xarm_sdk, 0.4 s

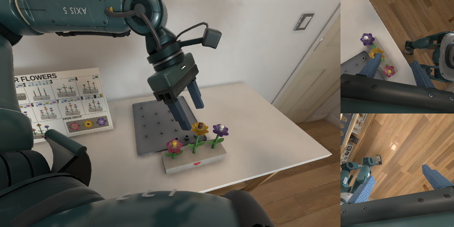R 229 -542 1149, 0 0 -100, 0 -100 0, 110. L 325 86 1141, -3 -50 -87, -100 7 0, 70. Base. Head 26 44. Camera 103 36 1356, 65 31 -70, 44 -90 0
right.set_servo_cartesian([229.5, -541.6, 1148.6, 180.0, 0.0, 0.0])
right.set_gripper_position(850)
left.set_servo_cartesian([325.1, 86.1, 1140.7, -179.9, -29.8, -93.8])
left.set_gripper_position(541)
base.move(0.0, 0.0, 0.0)
head.move(25.9, 44.1)

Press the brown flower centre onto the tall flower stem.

finish()
